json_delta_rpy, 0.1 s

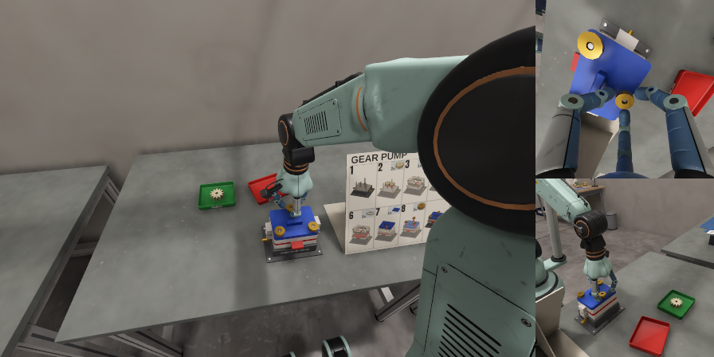R 410 21 127, -1 0 -100, 99 -14 -1, 34, tips 0 -25 147, 22 12 147, -22 12 147. Base. Camera 56 188 619, 69 -19 -70, -27 -96 0

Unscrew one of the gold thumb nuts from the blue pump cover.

{"arm": {"rotation": {"roll": -0.2, "pitch": 0.1, "yaw": -11.7}}}
